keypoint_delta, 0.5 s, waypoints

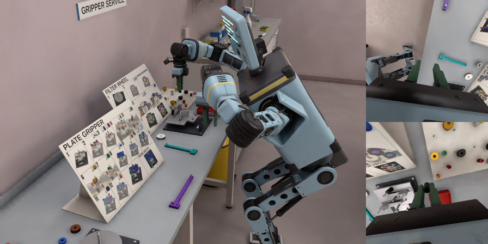R -26 693 1818, 0 100 0, 35 0 94, 15. L 104 656 1323, 1 100 -1, -94 1 34, 32. Base. Camera 828, -1 44 90, 100 1 0

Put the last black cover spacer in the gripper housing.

R538508328506499514496499487 L500500500
